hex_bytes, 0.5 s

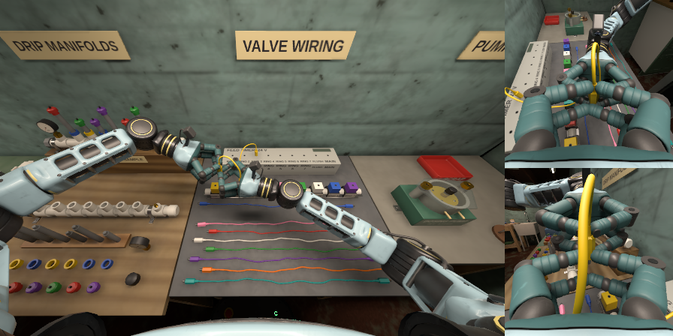R -108 388 315, -96 -8 27, 27 3 96, 3, tips 19 -10 106, 19 10 106, -19 4 106, -19 -5 106. L -85 367 317, 88 44 -16, -18 0 -98, 0, tips 19 14 107, 19 -2 108, -19 -5 111, -19 4 110. Base. Head 0 49. Camera 592, 0 75 66, 100 0 0

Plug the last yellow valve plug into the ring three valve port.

800800800800800800FFF800800800800800800800800800800800800800800800800800800CA18008FE8C380060894680060F9728009FC973800800800800800
